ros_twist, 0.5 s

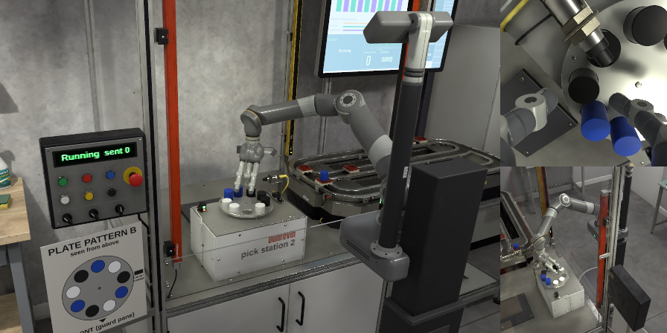R 686 225 1049, 0 0 -100, -76 65 0, 55, tips 0 -40 176, 30 125 157, 0 38 178, -30 122 159. Base. Camera -949 1052 1833, 83 -42 -36, -44 -90 3

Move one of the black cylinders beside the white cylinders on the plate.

twist: {linear: {x: 0.001, y: 0.001, z: -0.012}, angular: {x: 0.00, y: 0.00, z: 0.00}}
gripper: {position: 0.056}
thumb: {thumb_x: 0.000, thumb_y: 0.000, thumb_z: 0.000}
index: {index_x: 0.000, index_y: 0.000, index_z: 0.000}
middle: {middle_x: 0.000, middle_y: 0.000, middle_z: 0.000}
ring: {ring_x: 0.000, ring_y: 0.000, ring_z: 0.000}
cmd_vel: {linear: {x: 0.000, y: 0.000}, angular: {z: 0.000}}
